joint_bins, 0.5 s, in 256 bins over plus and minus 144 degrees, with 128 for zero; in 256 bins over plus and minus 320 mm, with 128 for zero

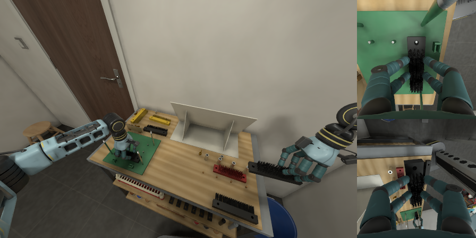R joints 96 91 -90 115 -69 97 42, 349 -354 235, -16 28 -95, -95 24 22, 25, tips 18 -20 130, 19 22 131, -19 16 129, -19 -18 130. L joints 59 59 -71 98 74 -85 22, 473 295 72, -1 0 -100, -96 26 1, 24, tips 19 20 130, 19 -21 130, -19 -21 130, -19 20 130. Torso joints 680. Base. Head 4 41. Camera 136 5 628, 75 5 -66, 7 -100 0

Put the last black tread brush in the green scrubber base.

128 128 128 128 128 128 128 25 128 128 128 128 128 128 128 128 128 128 128 128 128 128 128 128 128 128 128 23 128 128 128 128 128 128 128 128 128 128 128 128 128 128 128 128 128 128
